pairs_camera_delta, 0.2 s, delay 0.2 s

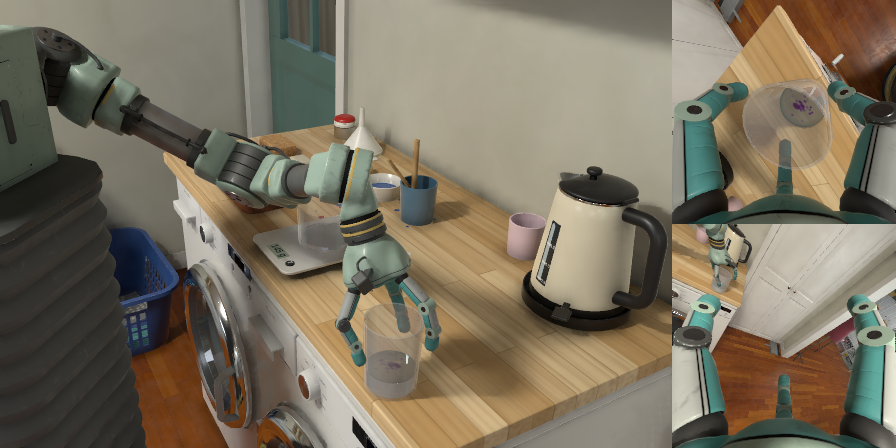R -392 38 434, 97 7 25, 22 29 -93, 142, tips 0 -82 147, 71 41 147, -71 41 147. L 88 158 890, 31 94 16, -91 34 -23, 97, tips 0 61 146, 48 -25 146, -48 -26 146. Camera 624, 0 -89 -45

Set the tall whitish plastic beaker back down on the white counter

R: position x=+0 y=+0 z=+0 rotation rx=-0.1 ry=+0.0 rz=+0.0 | L: position x=-2 y=-7 z=-2 grip=+25 thumb thumb_x=+0 thumb_y=+12 thumb_z=+0 index index_x=+15 index_y=-12 index_z=+0 middle middle_x=-14 middle_y=-10 middle_z=+0
